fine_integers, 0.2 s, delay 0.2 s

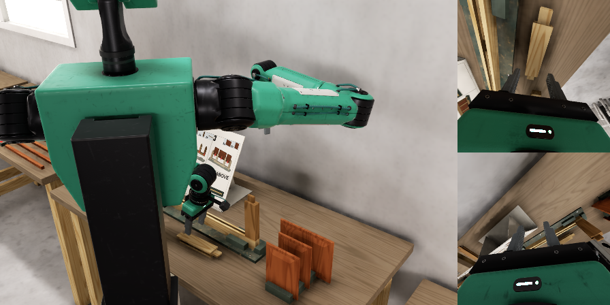R 535 -402 1100, -1 0 -100, -96 -27 1, 42. L 300 -133 865, 17 18 -97, -75 66 -1, 58. Base. Camera -946 -172 1775, 89 -6 -46, -8 -100 -3
53451,-40162,109978,25055,-18920,-111,4178,29961,-13261,86533,-11957,26559,1373,5756,0,0,0

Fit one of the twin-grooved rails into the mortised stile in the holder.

53449,-40183,109981,25059,-18924,-111,4178,30086,-12937,85371,-11669,26533,1525,5756,21,1,0
